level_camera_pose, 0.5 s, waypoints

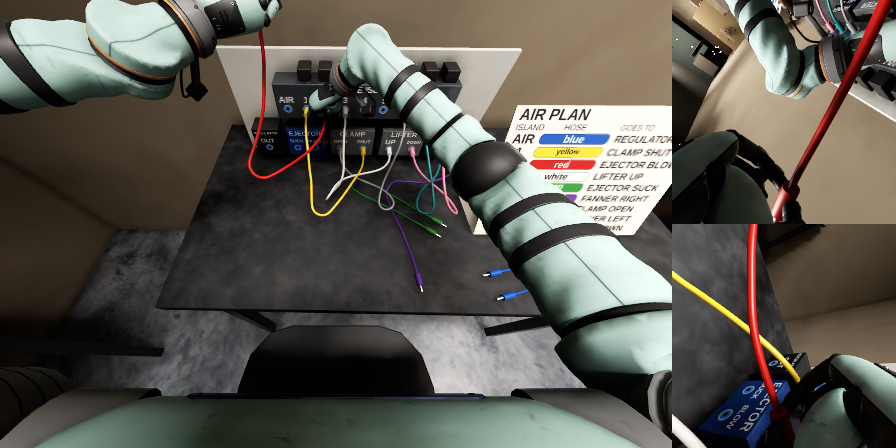R -28 349 527, 5 90 44, -100 7 -2, 3, tips 16 27 90, 15 48 92, 6 38 53. L -119 105 469, 7 -8 99, -99 10 8, 3, tips 15 -27 90, 16 -48 91, 6 -38 53. Base. Head 0 52. Camera 521, 0 85 52, 100 0 0
R493587382505590544400507498003t500500500i500500500m500500500 L470526367507492599401510508003t500500500i500500500m500500500 B500500500 E500500

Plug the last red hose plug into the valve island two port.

R493587383505589544400507497000t500507497i501493496 L471526368507492599401510508000t501493497i501506497
